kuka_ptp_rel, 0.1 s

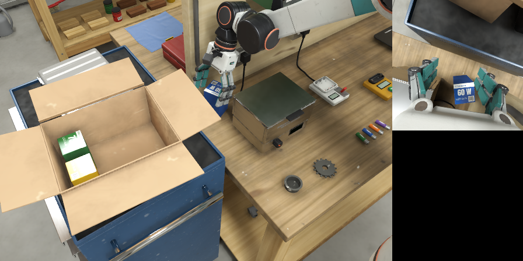R joints 86 60 129 19 91 -93, 160 -753 156, 32 3 -95, 11 -99 0, 96. Torso joints 305. Camera 599 -139 878, -34 -54 -77, -83 55 -3

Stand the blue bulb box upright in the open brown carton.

PTP_REL {A1 0.20, A2 -0.72, A3 0.69, A4 -0.11, A5 -1.30, A6 3.37}
